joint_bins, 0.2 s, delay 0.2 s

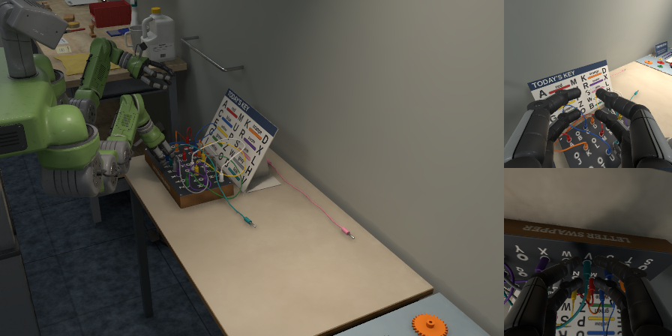R joints -62 59 5 38 13 -104 -7, 476 369 89, 42 7 -90, -18 98 0, 17, tips 19 -16 147, 18 17 147, -18 16 147, -18 -16 147. L joints 57 18 79 23 118 -130 74, 542 479 338, 75 -54 -39, -59 -81 0, 21, tips 18 19 147, 18 -18 147, -18 -18 146, -18 19 147. Torso joints 631. Base. Camera -60 -1360 1051, 40 78 -49, 89 -45 1

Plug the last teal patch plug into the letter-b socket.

136 136 139 118 156 92 167 42 128 128 128 128 128 128 128 127 128 128 128 128 118 119 133 132 122 128 128 42 128 128 128 128 128 128 128 128 128 128 128 128 127 128 128 128
